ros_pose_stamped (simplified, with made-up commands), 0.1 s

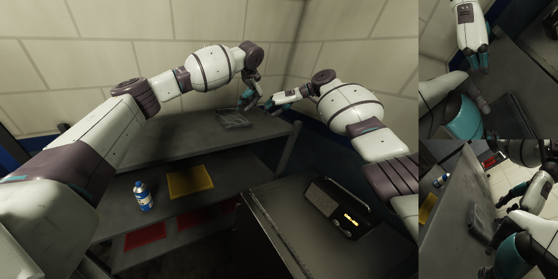R 908 41 1268, 38 37 -84, -40 89 21, 13, tips 22 34 153, 23 81 155, 9 55 93. L 831 175 1304, 1 43 -90, -77 58 27, 20, tips 22 -30 153, 23 -86 155, 9 -54 92. Head 25 33. Camera 117 38 1563, 76 35 -54, 42 -91 0
right_pose: {position: {x: 0.9082, y: 0.0406, z: 1.2682}, orientation: {x: -0.176, y: 0.944, z: 0.155, w: 0.232}}
right_gripper: {position: 0.0131}
right_thumb: {thumb_x: 0.0219, thumb_y: 0.0343, thumb_z: 0.1530}
right_index: {index_x: 0.0231, index_y: 0.0809, index_z: 0.1551}
right_middle: {middle_x: 0.0087, middle_y: 0.0547, middle_z: 0.0933}
left_pose: {position: {x: 0.8309, y: 0.1746, z: 1.3037}, orientation: {x: -0.412, y: 0.884, z: 0.197, w: 0.098}}
left_gripper: {position: 0.0202}
left_thumb: {thumb_x: 0.0216, thumb_y: -0.0298, thumb_z: 0.1534}
left_index: {index_x: 0.0228, index_y: -0.0864, index_z: 0.1553}
left_middle: {middle_x: 0.0086, middle_y: -0.0544, middle_z: 0.0924}
head: {pan: 0.436, tilt: 0.576}

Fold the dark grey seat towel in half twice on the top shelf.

right_pose: {position: {x: 0.9083, y: 0.0407, z: 1.2677}, orientation: {x: -0.176, y: 0.944, z: 0.155, w: 0.231}}
right_gripper: {position: 0.0128}
right_thumb: {thumb_x: 0.0217, thumb_y: 0.0345, thumb_z: 0.1534}
right_index: {index_x: 0.0231, index_y: 0.0808, index_z: 0.1550}
left_pose: {position: {x: 0.8251, y: 0.1786, z: 1.2944}, orientation: {x: -0.406, y: 0.891, z: 0.170, w: 0.109}}
left_thumb: {thumb_x: 0.0213, thumb_y: -0.0292, thumb_z: 0.1534}
left_index: {index_x: 0.0228, index_y: -0.0861, index_z: 0.1553}
left_middle: {middle_x: 0.0086, middle_y: -0.0545, middle_z: 0.0926}
